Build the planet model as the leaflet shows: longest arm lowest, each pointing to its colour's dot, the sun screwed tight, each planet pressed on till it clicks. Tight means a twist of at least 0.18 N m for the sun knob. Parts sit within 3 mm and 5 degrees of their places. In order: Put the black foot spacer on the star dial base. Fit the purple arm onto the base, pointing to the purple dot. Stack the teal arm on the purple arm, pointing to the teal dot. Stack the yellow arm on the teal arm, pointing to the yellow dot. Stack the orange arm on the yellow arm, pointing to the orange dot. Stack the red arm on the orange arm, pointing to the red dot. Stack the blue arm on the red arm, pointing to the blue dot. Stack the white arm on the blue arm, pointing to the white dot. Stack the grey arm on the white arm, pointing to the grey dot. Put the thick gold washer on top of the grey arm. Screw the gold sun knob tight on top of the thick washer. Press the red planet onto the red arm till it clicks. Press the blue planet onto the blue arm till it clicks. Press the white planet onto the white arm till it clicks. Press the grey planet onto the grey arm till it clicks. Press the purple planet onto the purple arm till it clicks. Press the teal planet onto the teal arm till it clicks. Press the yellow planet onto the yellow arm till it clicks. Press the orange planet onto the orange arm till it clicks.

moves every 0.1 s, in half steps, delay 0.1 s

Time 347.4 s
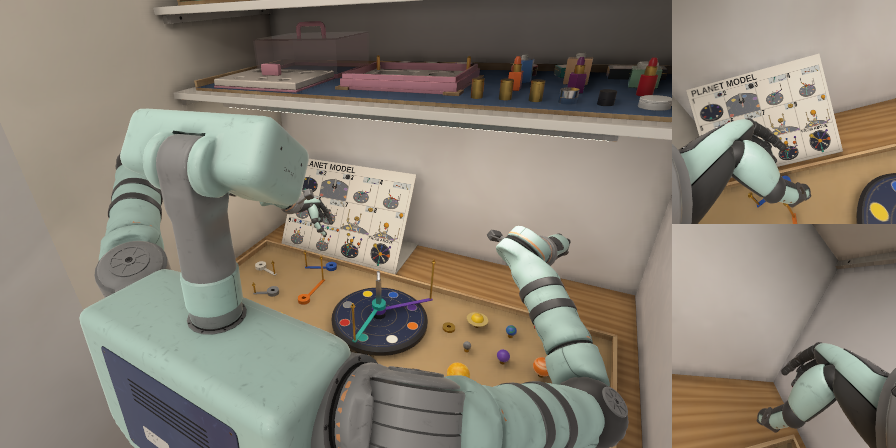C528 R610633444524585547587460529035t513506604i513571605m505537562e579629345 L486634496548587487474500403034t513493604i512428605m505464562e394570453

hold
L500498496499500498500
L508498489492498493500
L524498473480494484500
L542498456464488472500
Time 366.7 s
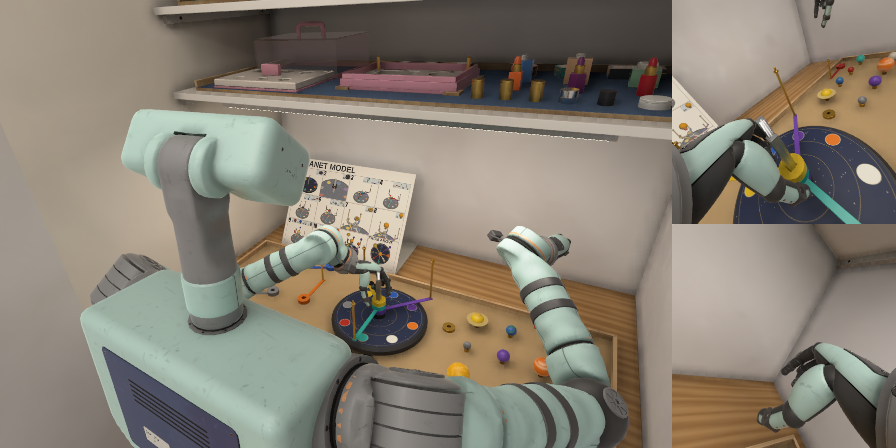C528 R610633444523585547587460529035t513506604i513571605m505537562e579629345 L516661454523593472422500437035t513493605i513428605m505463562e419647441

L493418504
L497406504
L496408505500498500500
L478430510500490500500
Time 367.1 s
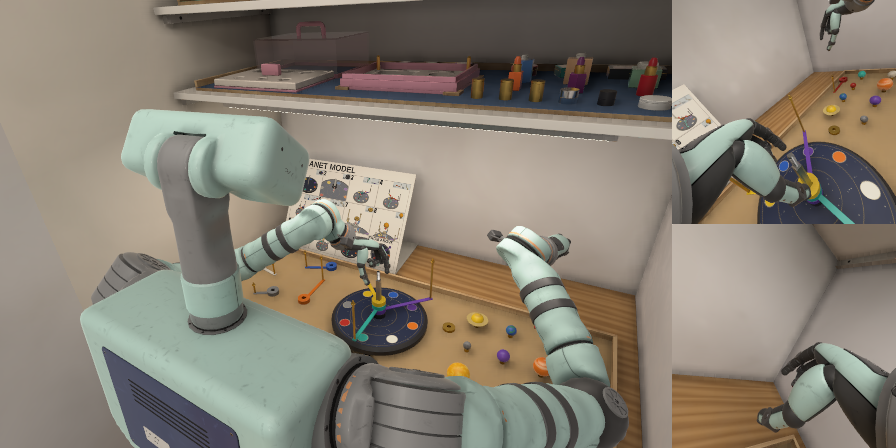C528 R610633444524585547587460529035t513506604i513571605m505537562e579629345 L516644456523593472423500437035t513493605i513428605m505463562e420638447

L459454514500482500500
L447476516499476503500
L441492517499470503500e460498502
L443498516501468502500
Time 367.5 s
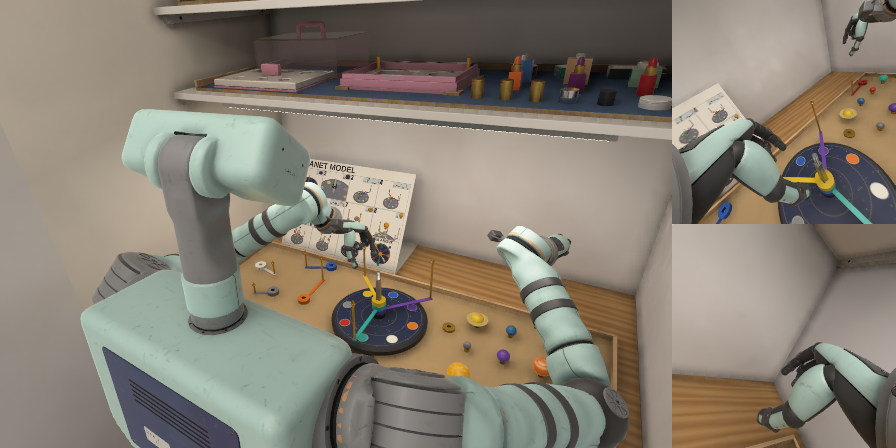C528 R610633444523585548587460529035t513506604i513571605m505537562e579629345 L507636459526593476433500425035t513493605i513428605m505463562e415631452

L445498517501468502500
L446498519501468502500
L446498519501466502500
L448498518499466503500
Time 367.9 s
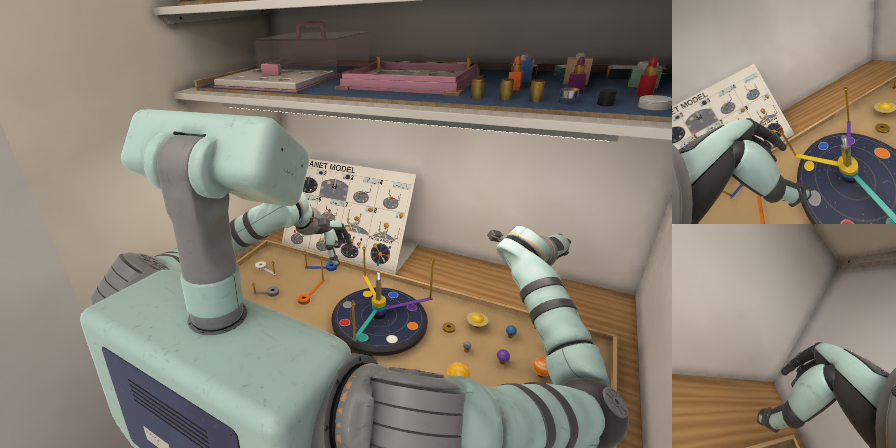C528 R610633444523585548587460529035t513506604i513571605m505537562e579629345 L495636464531594484454500411035t513493605i513428605m505463562e405630452

L449500519499468503500
L452506520500468500500
L453512519500468500500e473502492
L453518519501466502500e476506490
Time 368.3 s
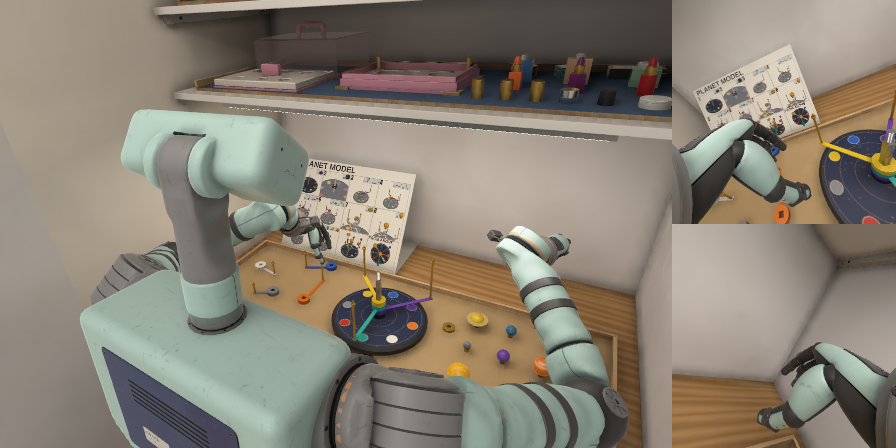C528 R610633444523585547587460529035t513506604i513571605m505537562e579629345 L484637469534594492478500402035t513493605i513428605m505463562e397628451

L454522521501466502500
L456530520500468500500
L458538519500468500500
L460548518501468502500
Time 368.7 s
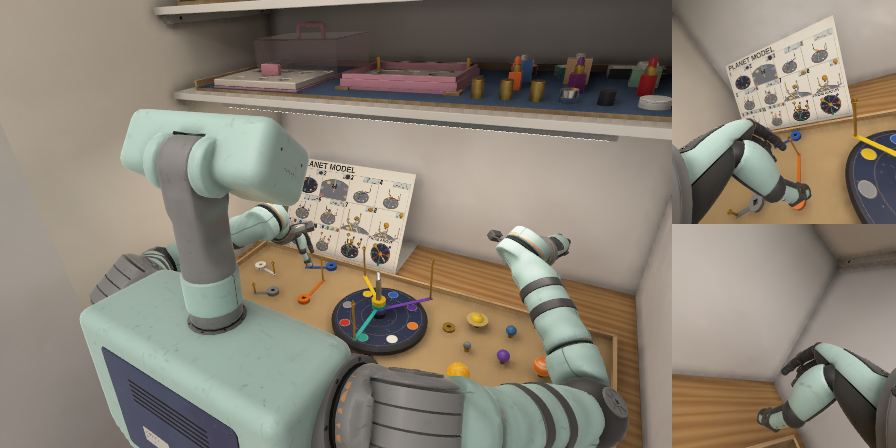C528 R610633444523585547587460529035t513506604i513571605m505537562e579629345 L474643474535594501504499400035t513493605i513428605m505463562e390629448

L465562515501470502500
L475574509500478500500
L487582505500488500500
L494574501501494502500
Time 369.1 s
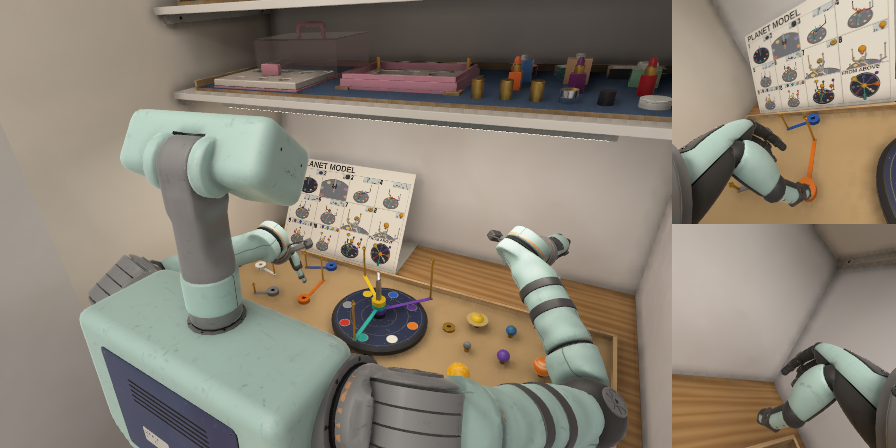C528 R610633444523585547587460529035t513506604i513571605m505537562e579629345 L467659477534594507523499403035t513493605i513428605m505463562e386635444

L496560497
L499542498500498500500
L499524498
L499508498
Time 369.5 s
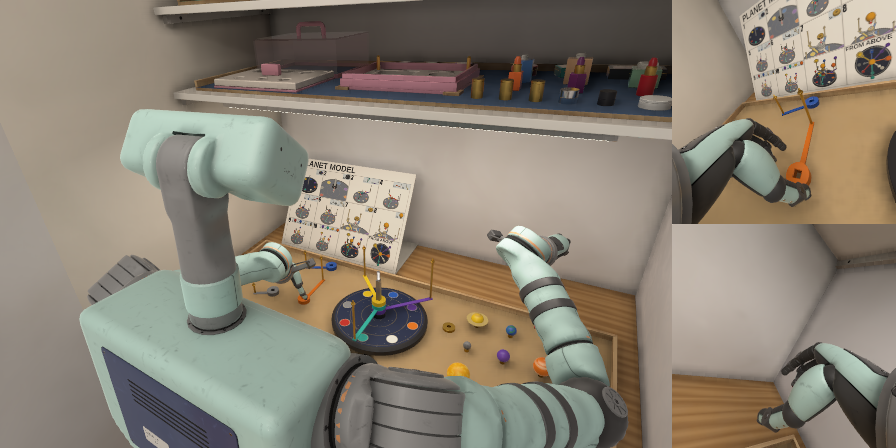C528 R610633444523585547587460529035t513506604i513571605m505537562e579629345 L467671477533594508525499403035t513493605i513428605m505463562e385641439

L499500498
hold
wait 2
L499500498
L499504498
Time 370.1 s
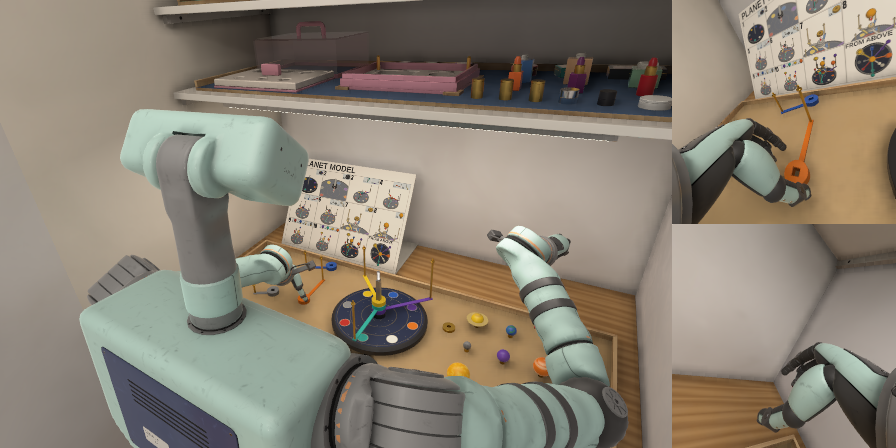C528 R610633444524585547587460529035t513506604i513571605m505537562e579629345 L467672477533594508525499403035t513493605i513428605m505463562e385642439

L499506498
L497506499
L497508499
L499508498
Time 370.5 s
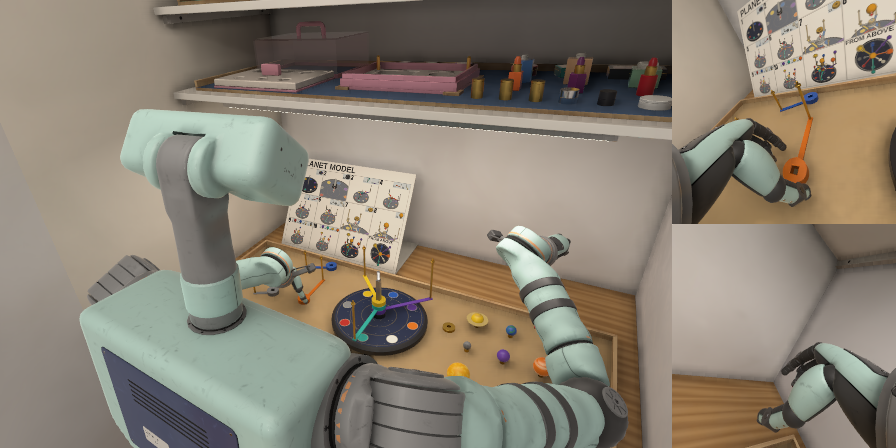C528 R610633444523585547587460529035t513506604i513571605m505537562e579629345 L467674478533594508525499403035t513493605i513428605m505463562e385642438

L500508500502502499500
L500508500
L499508498
L499506498
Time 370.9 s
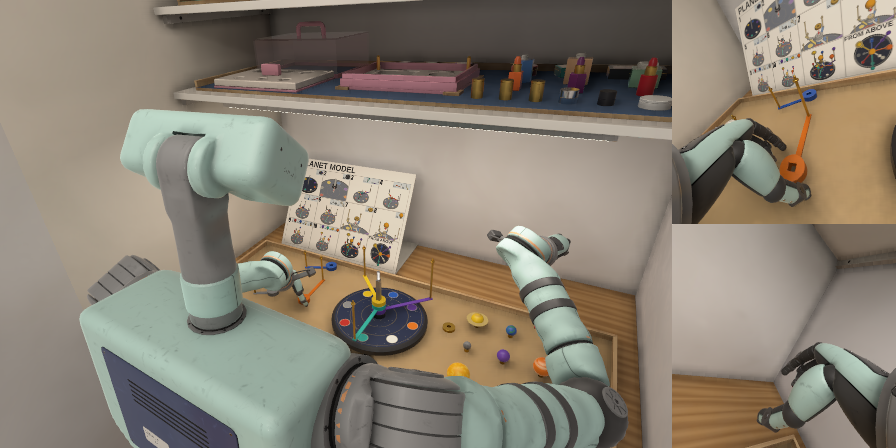C528 R610633444524585547587460529035t513506604i513571605m505537562e579629345 L467677478533594508524500403035t513493605i513428605m505463562e385643437

L499504498
hold
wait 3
Lt500495500i500505500
hold
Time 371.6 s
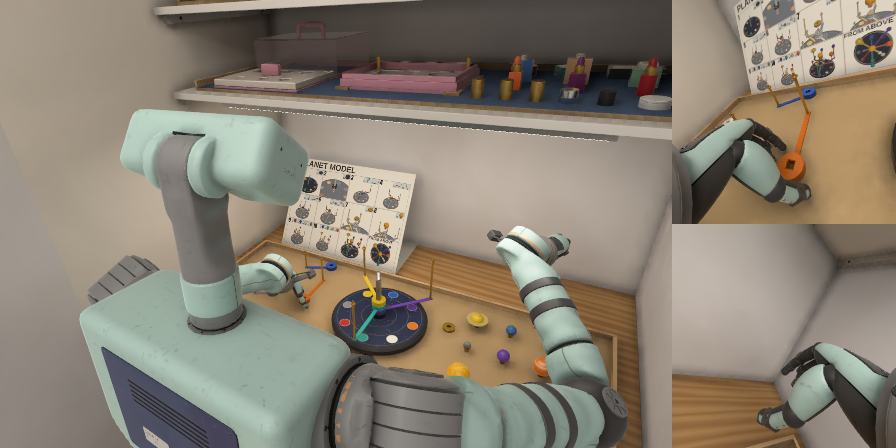C528 R610633444524585547587460529035t513506604i513571605m505537562e579629345 L467678478533594508524500403034t513493605i513428605m505463562e384643437

Li500505500
Lt500496500i500505500
Lt500496500i500505500
Li500505500
Lt500496500i500505500
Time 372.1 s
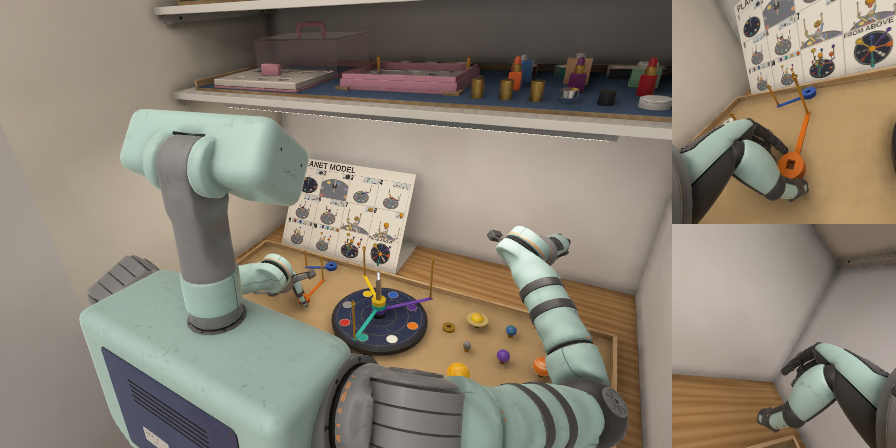C528 R610633444524585547587460529035t513506604i513571605m505537562e579629345 L467678478533594508524500403025t513487605i513435605m505463562e384643437

Lt500496500i500505500
Lt500496500i500505500
Lt499500500i500501500
Lt500488498i501512497m500500499
Lt502474492i504525491m500500497
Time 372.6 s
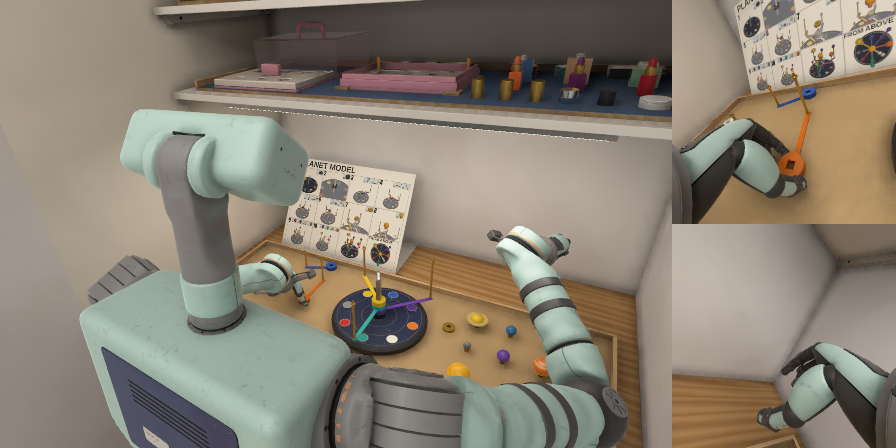C528 R610633444524585547587460529035t513506604i513571605m505537562e579629345 L467678478533594508524500403020t513484605i513440606m505463562e384643437

Lt504463485i506535483
Li505533484m500500497
Lt504464485i503535483m500500497
hold
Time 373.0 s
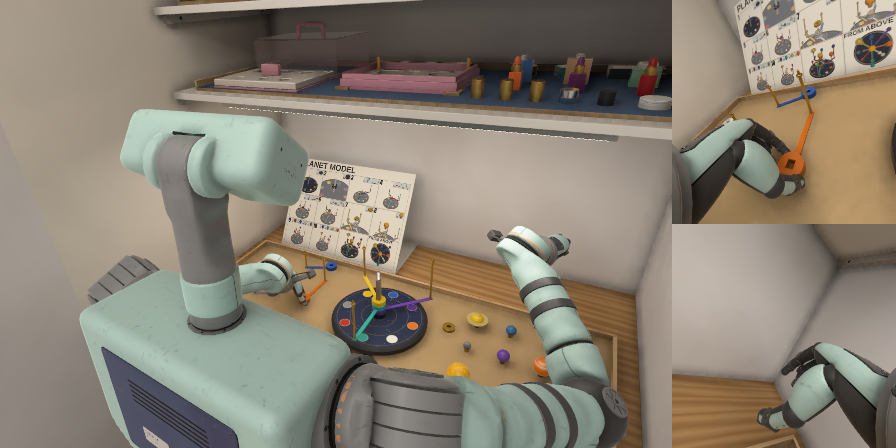C528 R610633444523585547587460529035t513506604i513571605m505537562e579629345 L467678478533594508524500403016t513481604i514442605m505463559e384643437

Lm500500497
hold
hold
Lt505465485m500500498
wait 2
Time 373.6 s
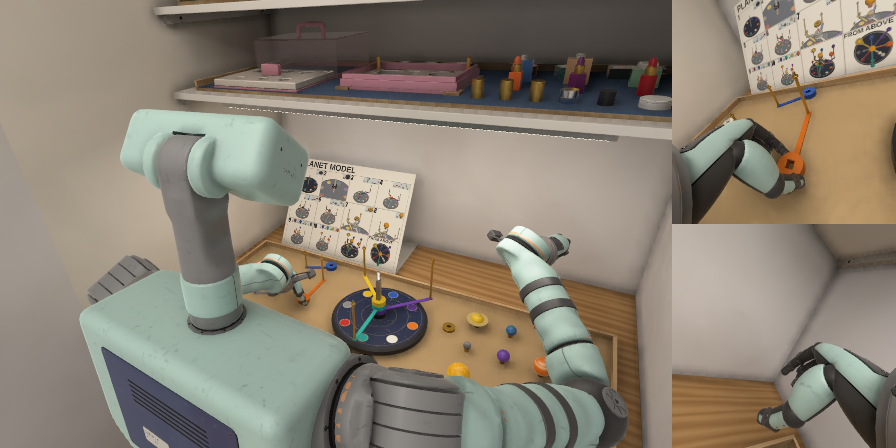C528 R610633444524585547587460529035t513506604i513571605m505537562e579629345 L467678478533594508524500403016t513481604i513442605m505463555e384643437

L499484498m500499498
L501468497e504488511
L503446496500502500500e506480519
L506426494500506500500e508476523
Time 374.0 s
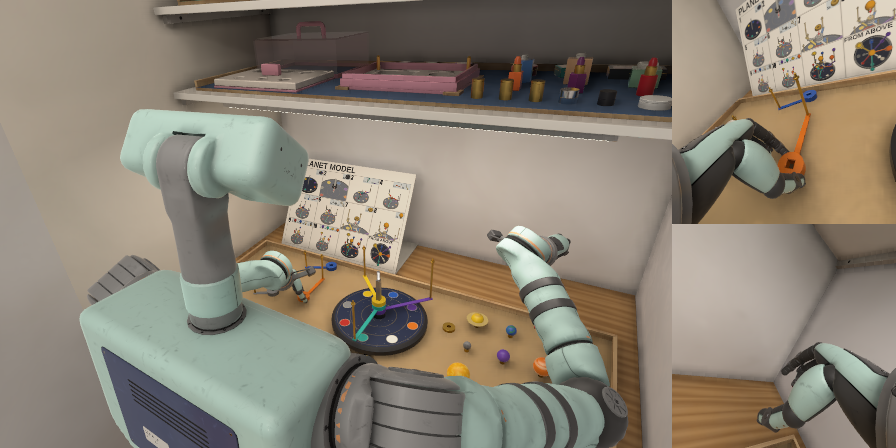C528 R610633444524585547587460529035t513506604i513571605m505537562e579629345 L467675478533594508524500403017t514481604i513442605m505462553e385642438

L510418494500510500500e512472525
L517418493500514500500e513468527
L521420488500520500500
L524422486500524500500
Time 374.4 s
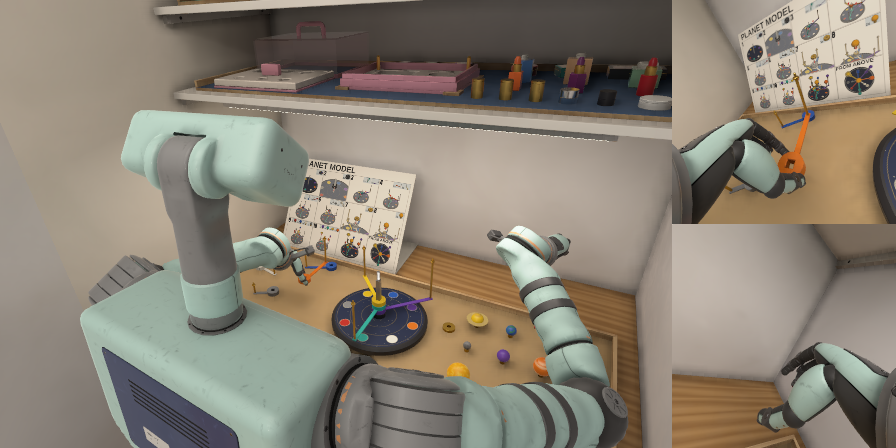C528 R610633444524585547587460529035t513506604i513571605m505537562e579629345 L470659477534594506517500401017t514481604i513442605m505462552e386636443

L528426484500526500500
L530430483499526498500
L531436485499528498500
L529442486499528498500
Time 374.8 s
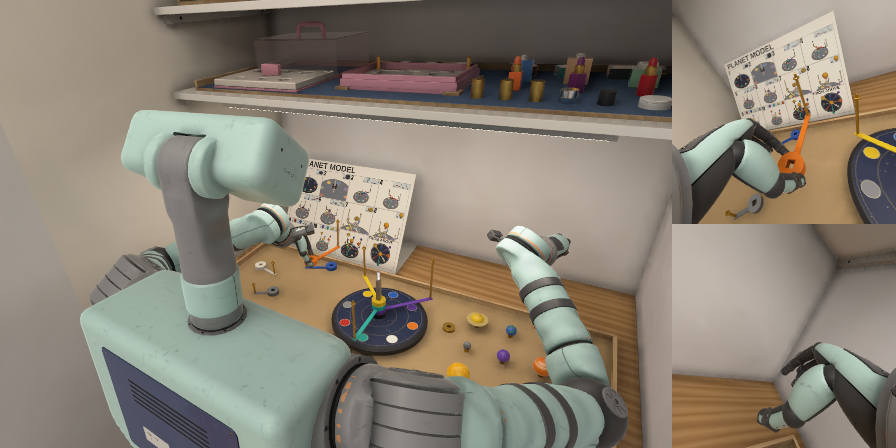C528 R610633444524585547587460529035t513506604i513571605m505537562e579629345 L476643474535594499498500400017t514481604i513442605m505462552e390628449

L529452486499528498500
L529460486501528497500
L529468486501528497500
L528476484500528500500
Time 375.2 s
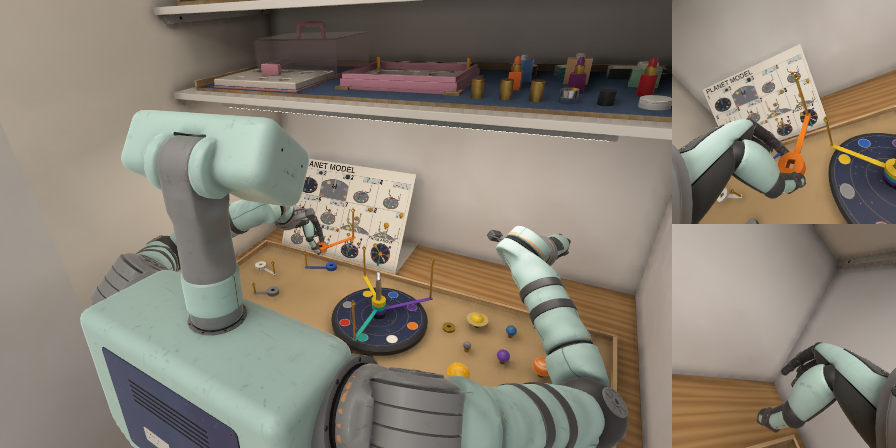C528 R610633444524585547587460529035t513506604i513571605m505537562e579629345 L483632471534594491476500403017t514481604i513442605m505462552e394624452

L528486484500528500500
L530494483499528498500
L529498486499528498500
L529498486501528497500e528520496
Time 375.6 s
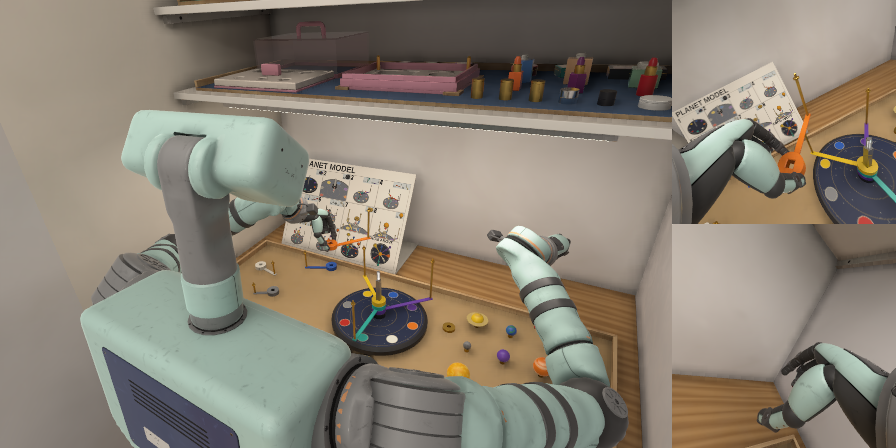C528 R610633444524585547587460529035t513506604i513571605m505537562e579629345 L489630467532593484456499410017t514481604i513442605m505462552e399624453

L528496484501526497500e530520497
L530496483499526498500
L531498485499528498500t502465485
L531496485499528498500
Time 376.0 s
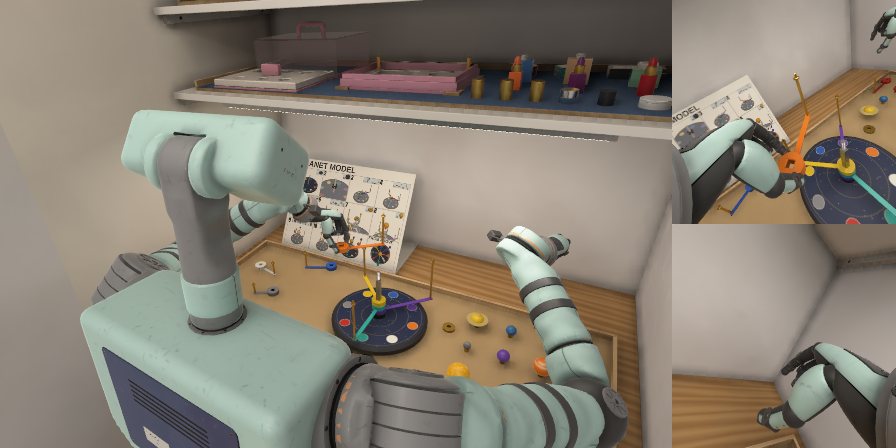C528 R610633444524585547587460529035t513506604i513571605m505537562e579629345 L496630464528593477438500422017t514481604i513442605m505462552e405627453

L530496483499528498500
L530498483499528498500
L531498485500526500500
L531496485500526500500
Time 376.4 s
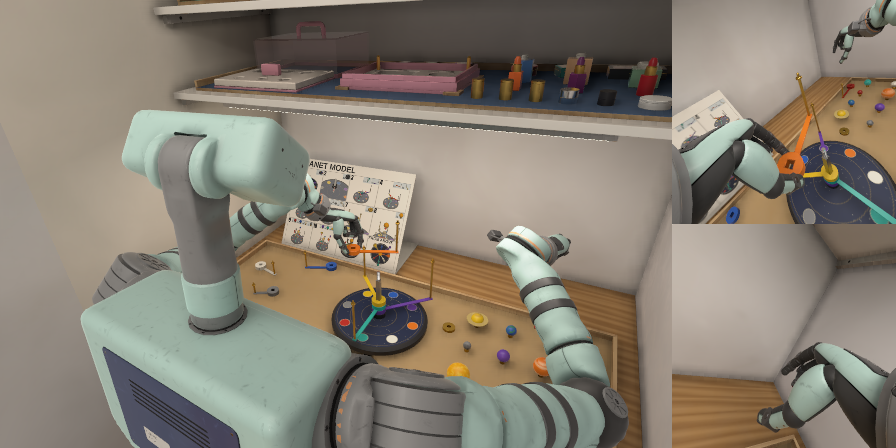C528 R610633444524585547587460529035t513506604i513571605m505537562e579629345 L503630461523593470422499437017t512481604i513442605m505462552e411628453

L530496483499528498500
L528498484499528498500
L530498483499528498500
L530504483499526498500e541508491
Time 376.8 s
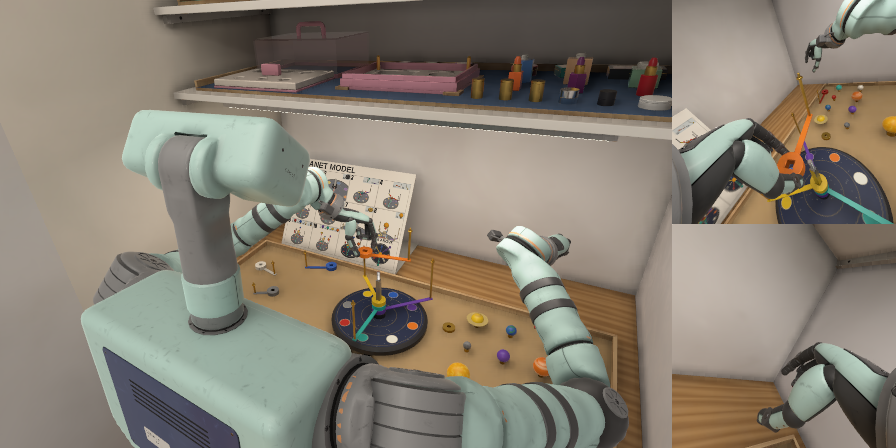C528 R610633444524585547587460529035t513506604i513571605m505537562e579629345 L510630458516593466411499455017t512481604i513442605m505462552e419628453

L524520486500522500500
L518534488500518500500
L511530491499512498500
L504518495501508497500
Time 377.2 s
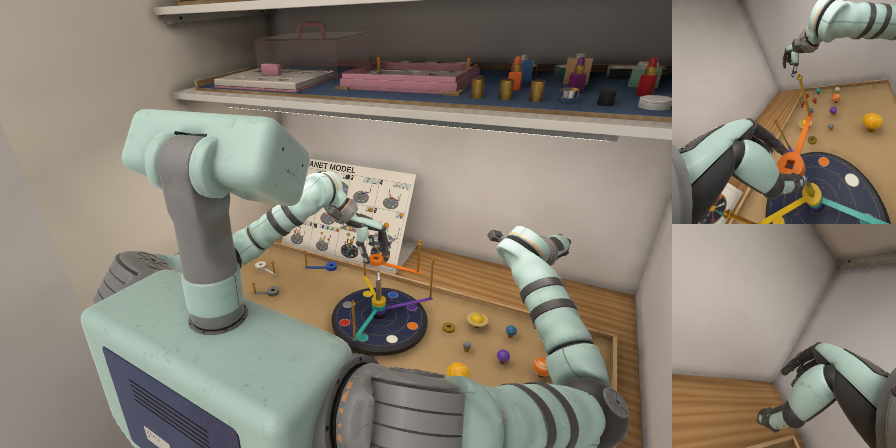C528 R610633444523585547587460529035t513506604i513571605m505537562e579629345 L516635455510592463404499472017t512481604i513442605m505462552e426630451

L501508497
hold
hold
Lt505465485
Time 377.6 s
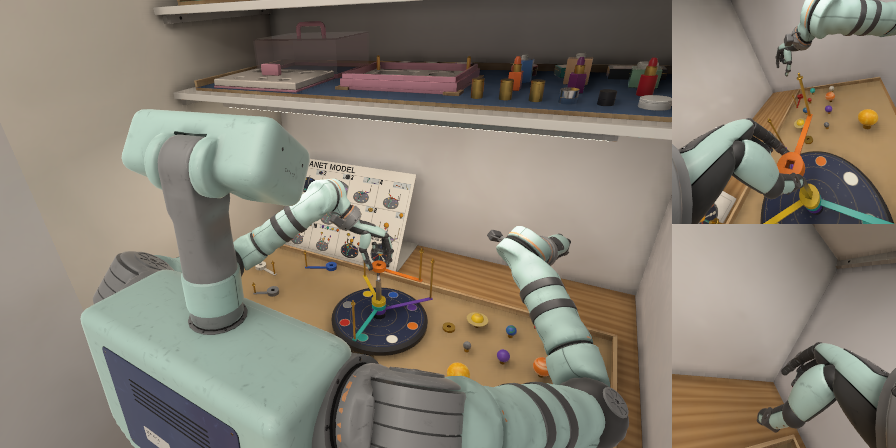C528 R610633444523585547587460529035t513506604i513571605m505537562e579629345 L517638454509592463403500475017t512481604i513442605m505462552e427632450

hold
L497498499498498501500
L495498498
L496502497498498501500
L496506497
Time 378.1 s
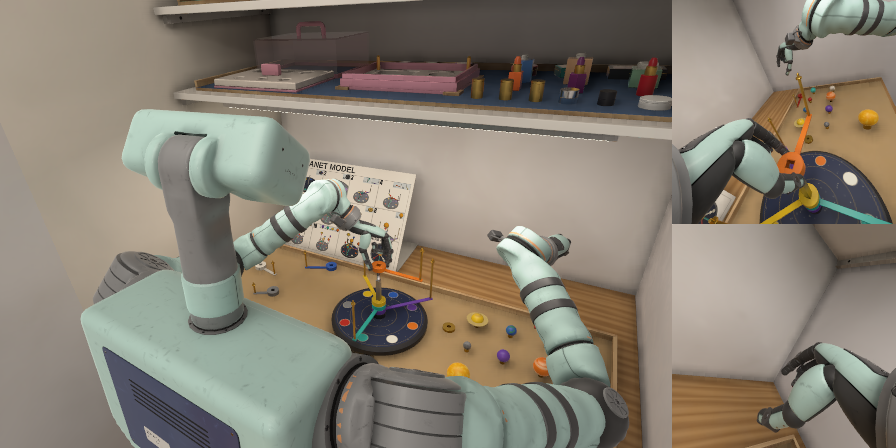C528 R610633444523585547587460529035t513506604i513571605m505537562e579629345 L517638454509592462403499475017t513481604i513442605m505462552e427632450

L496506497498500501500
L497506499498500501500
L499508498
L499508498
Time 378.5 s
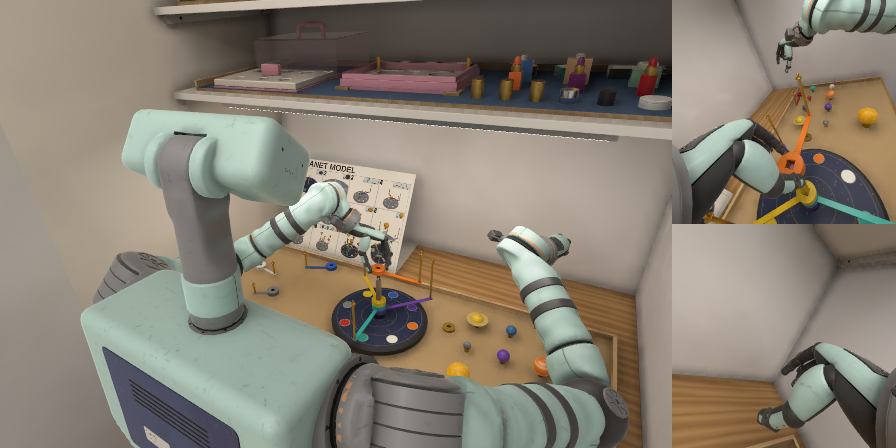C528 R610633444523585547587460529035t513506604i513571605m505537562e579629345 L517640454509591461403498474017t513481604i513442605m505462552e426633450

L497508499
L497508499
L497508499
L497508499
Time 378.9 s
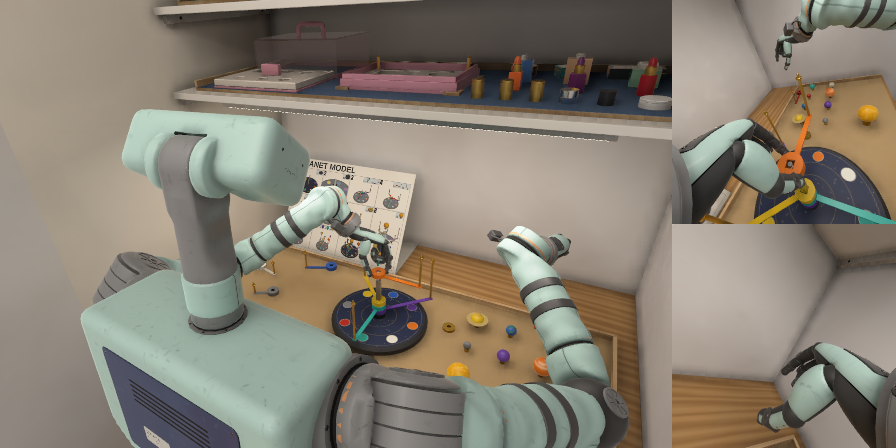C528 R610633444523585547587460529035t513506604i513571605m505537562e579629345 L517643454509591460403498474017t513481604i513442605m505462552e426635449

L496508497
L498508497
L499508498
L497508499
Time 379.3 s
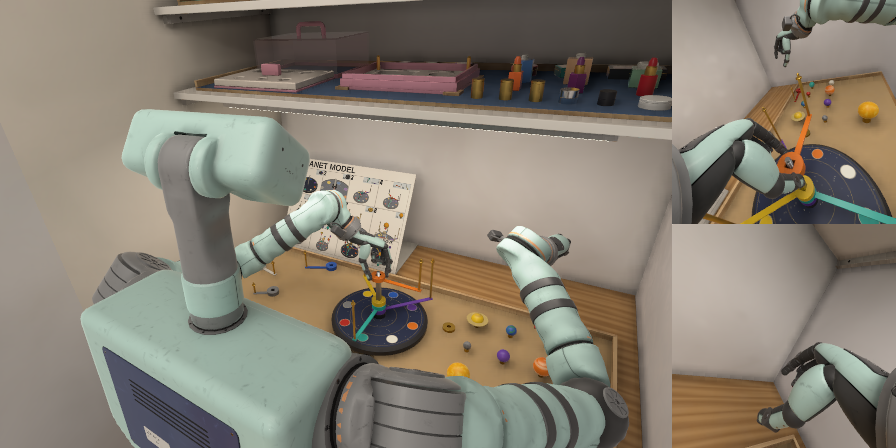C528 R610633444523585547587460529035t513506604i513571605m505537562e579629345 L517645454509591461403498474017t513481604i513442605m505462552e426636448

L497508499
L497510499
L497508499
L496506497
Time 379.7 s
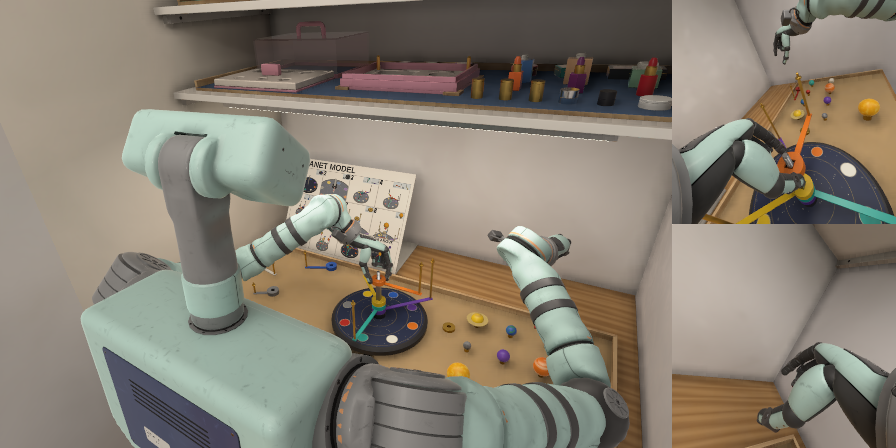C528 R610633444523585547587460529035t513506604i513571605m505537562e579629345 L517648454509591460404498474016t513481604i513441605m505462552e425637447

L496508497
L497510499
L497508499
L497508499
